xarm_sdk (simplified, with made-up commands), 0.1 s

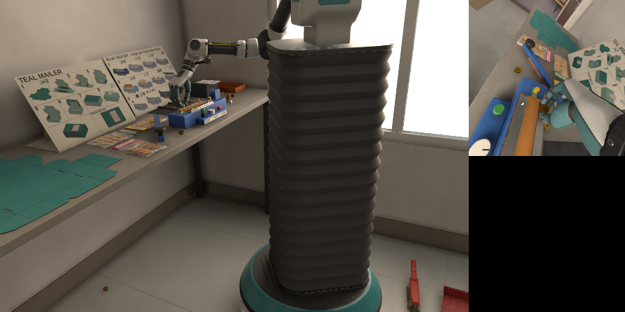R 451 -384 867, -1 0 -100, 79 62 0, 14, tips 15 34 124, 23 62 125, 6 65 126, -10 40 64, -21 39 58. Base. Camera 395 1231 1277, -9 -92 -38, -99 11 -5
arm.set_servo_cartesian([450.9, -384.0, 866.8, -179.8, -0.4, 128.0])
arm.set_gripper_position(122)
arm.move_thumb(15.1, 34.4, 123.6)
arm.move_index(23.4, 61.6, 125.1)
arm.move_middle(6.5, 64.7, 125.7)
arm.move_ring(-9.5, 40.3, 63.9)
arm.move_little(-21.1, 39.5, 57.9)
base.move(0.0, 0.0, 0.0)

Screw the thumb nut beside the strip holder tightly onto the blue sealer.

arm.set_servo_cartesian([452.4, -382.9, 868.3, -180.2, -0.2, 103.5])
arm.set_gripper_position(1)
arm.move_thumb(17.1, 47.4, 118.6)
arm.move_index(22.4, 54.6, 122.1)
arm.move_middle(5.5, 55.8, 121.7)
arm.move_ring(-9.5, 40.3, 60.9)
arm.move_little(-20.5, 40.4, 56.0)
base.move(0.1, 0.0, 0.0)
